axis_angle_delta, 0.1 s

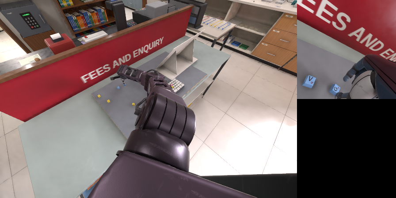R 443 -597 55, 0 1 -100, 57 -82 0, 14, tips 13 21 104, 13 58 106, 6 36 62, -8 33 56, -18 32 50. Base. Head -72 54. Camera 72 -73 676, 18 -55 -81, -95 -30 0

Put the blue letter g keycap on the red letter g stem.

position: -0.1 0.0 0.0; rotation: -0.64 -0.42 -0.64 0.1; gripper: 1.4; thumb: 0.0 0.0 0.0; index: 0.0 0.0 -0.1; middle: 0.0 0.0 0.0; ring: 0.0 0.0 0.0; little: 0.0 0.0 0.0
base: 0.0 0.0 0.0
